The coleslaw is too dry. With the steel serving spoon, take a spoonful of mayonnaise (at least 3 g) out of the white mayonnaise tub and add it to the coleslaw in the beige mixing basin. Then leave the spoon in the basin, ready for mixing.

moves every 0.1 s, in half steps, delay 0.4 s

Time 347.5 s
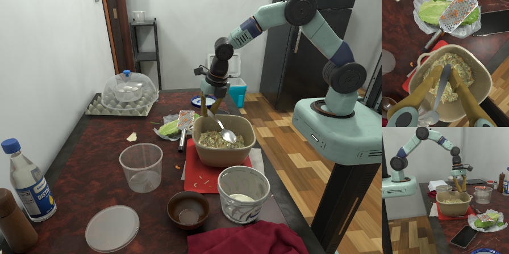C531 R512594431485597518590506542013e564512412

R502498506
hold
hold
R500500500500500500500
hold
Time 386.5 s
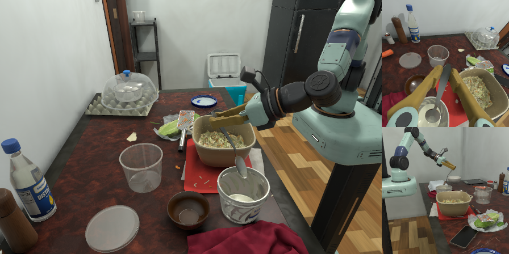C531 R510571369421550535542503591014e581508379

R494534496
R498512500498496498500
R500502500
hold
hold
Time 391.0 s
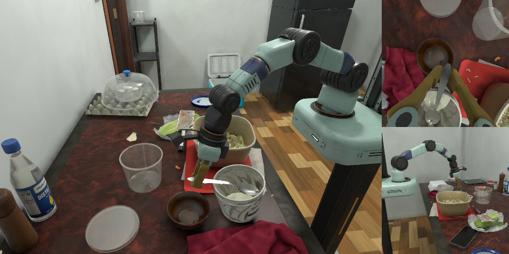C531 R500608359475596493504508600014e556528383

R511494528500528492500
R507496516500516496500
hold
hold
hold
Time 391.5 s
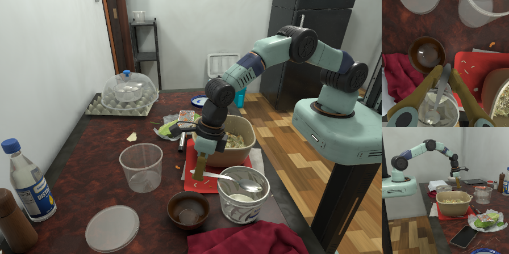C531 R502607365481598496526509596014e556527386

hold
hold
hold
hold
hold
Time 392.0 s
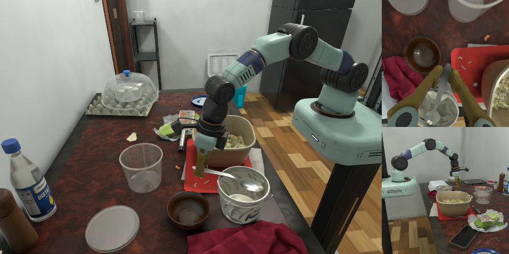C531 R503606367483598497533509594014e556527386

hold
hold
hold
R491494514496508496500
R483488531494518492500
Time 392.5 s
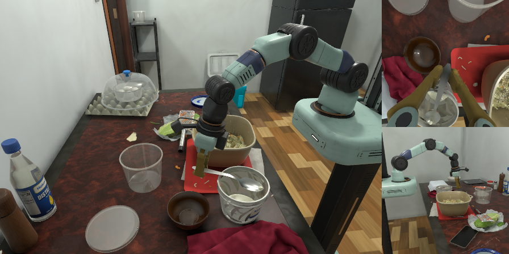C531 R503606367483598497533509594014e556527386

R480484547492528492500
R482482557492534492500
R492482562494536494500
R502484564498538496500
R511484570500538496500
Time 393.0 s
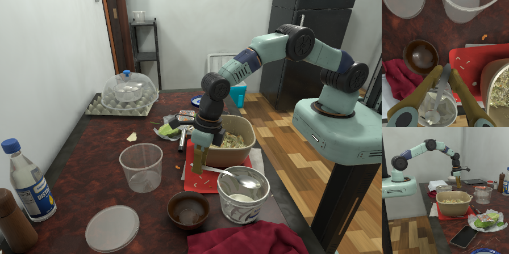C531 R501605370485599495539510592014e554528388

R517484577500538496500
R525488589500536498500
R530492599500534498500
R532494605500530498500
R532496605502526498500
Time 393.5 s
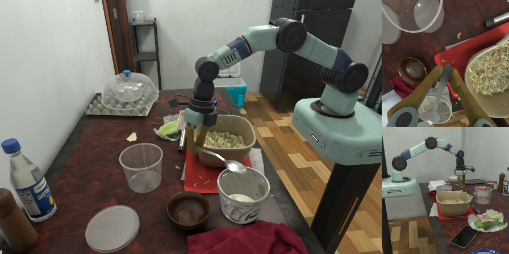C531 R500600387488599494567513573014e554524397

R532496605502524498500
R532498605504522500500
R532498605506520500500
R530496605508520500500
R524492603514522503500
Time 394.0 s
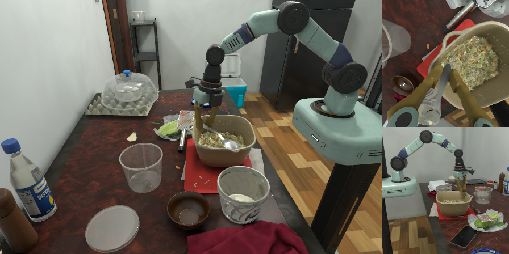C531 R507598413487599496586513550014e560516410

R518490597520520505500
R511490574522514505500
R502492548520510505500
R499494522
hold
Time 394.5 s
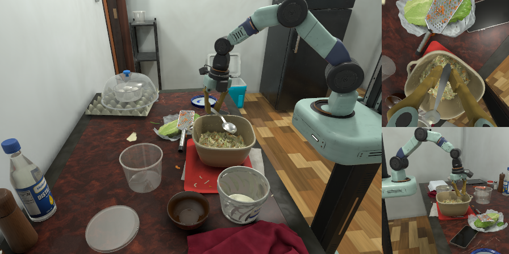C531 R515597440486599503594513532014e565514420

hold
hold
hold
hold
hold
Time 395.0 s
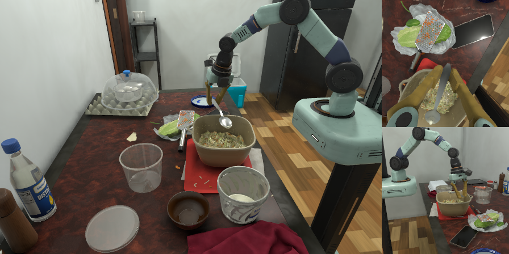C531 R517595452483597516596512526014e566513422

R496494502510500502500
R494486504520500503500
R492478502530502507500
R490472500534502509500
R490472496536500509500
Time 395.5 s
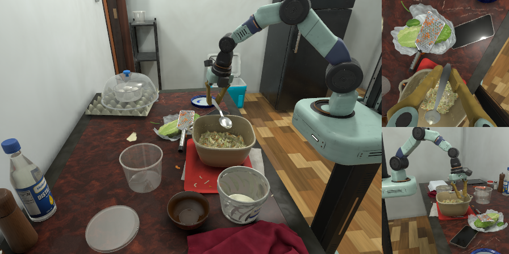C531 R517595452483597517596512526014e567513421

R490472494536502509500
R490474492536502509500
R492476490538502509500
R493480486538502511500
R493480482538502511500
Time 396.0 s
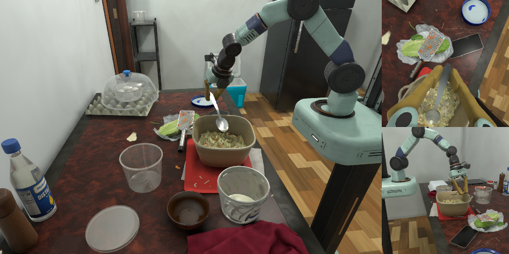C531 R515590452478588542595510528014e568509415

R493484480536500509500
R493488478536500509500
R495496476536502511500
R495504474536502511500
R497522478528500507500
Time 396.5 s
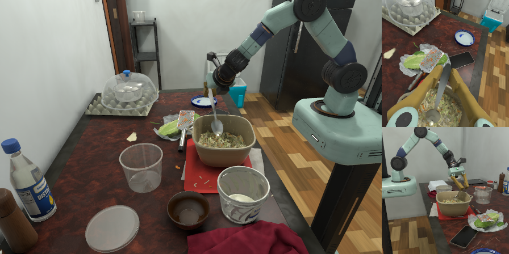C531 R512583448472564572595507530014e565511404

R499538480518500503500
R505532468512500502500
R512514451510500502500
R514484447508500502500
R510460454508500502500
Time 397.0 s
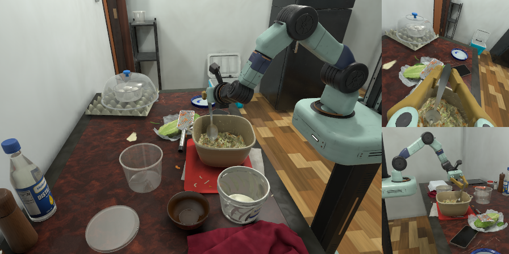C531 R511585442469537588595505531014e556522395

R507446474
R502444494498502500500
R500454504496502500500
R500468506496500500500
R500484504
